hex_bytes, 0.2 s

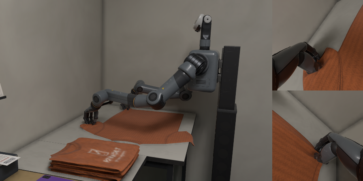R -61 535 2077, 1 100 1, -97 1 26, 8, tips 18 38 121, 25 62 123, 6 64 123, -14 61 121. L -268 534 1674, 0 100 1, 68 1 -73, 9, tips 18 -37 121, 25 -61 124, 6 -63 123, -14 -60 121. Base. Camera 550, 0 18 98, 100 -3 0

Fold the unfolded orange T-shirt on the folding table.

80A7E9802800800800FFF8068497E77F97CC7FB8007DA7F98027F38008018157FB800800800F357FE7C87F380181F80080081B80880280D800800800800
